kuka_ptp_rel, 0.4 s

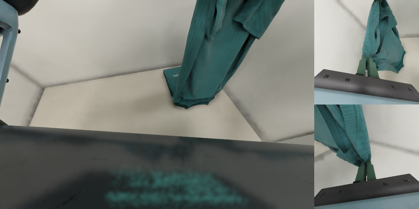R joints 131 42 -72 80 -112 94 -69, 620 -319 1360, 70 -11 -70, 70 26 66, 5. L joints 137 -2 -76 71 73 -82 -6, 547 -120 1361, 71 -27 -65, -70 -25 -67, 7. Torso joints 470. Base. Camera 140 4 1375, 53 4 -85, 7 -100 0

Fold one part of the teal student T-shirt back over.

R: PTP_REL {A1 -3.37, A2 -1.24, A3 -0.72, A4 -0.20, A5 -3.61, A6 -6.07, A7 2.59}
R: GRIP(0.0)
L: PTP_REL {A1 -3.01, A2 2.44, A3 -2.37, A4 2.07, A5 -4.36, A6 3.45, A7 -1.05}
L: GRIP(6.0)
